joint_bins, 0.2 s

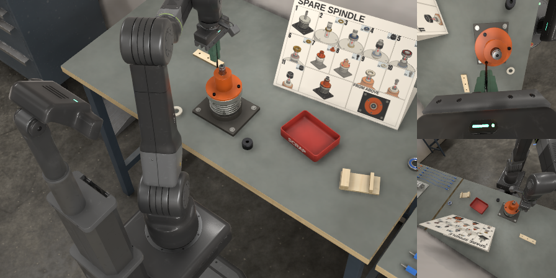R joints -30 22 81 0 76 -62, 487 173 200, 0 -1 -100, -100 -4 0, 4. Torso joints 421. Base. Camera -405 -671 1349, 43 45 -78, 64 -77 -9

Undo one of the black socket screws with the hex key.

129 129 126 128 129 218 0 128 128 128 128
